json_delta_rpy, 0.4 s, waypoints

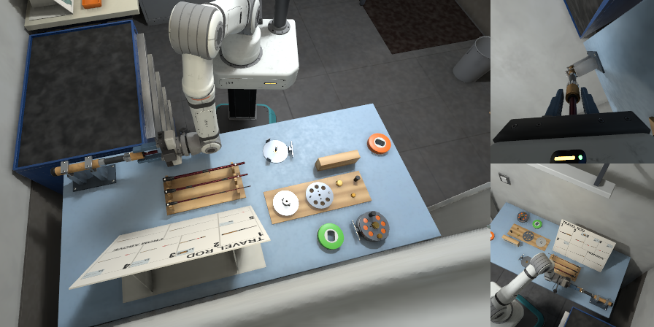R 502 -311 96, 25 -97 0, 37 9 -92, 33. Base. Camera 870 23 866, -41 0 -91, -1 100 1

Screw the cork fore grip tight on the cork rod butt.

{"arm": {"position": {"x": 0.4, "y": -0.5, "z": -0.5}, "rotation": {"roll": -18.6, "pitch": 51.9, "yaw": -9.1}}, "base": {"forward": 0.1, "left": 0.0, "turn_left": 0.0}}
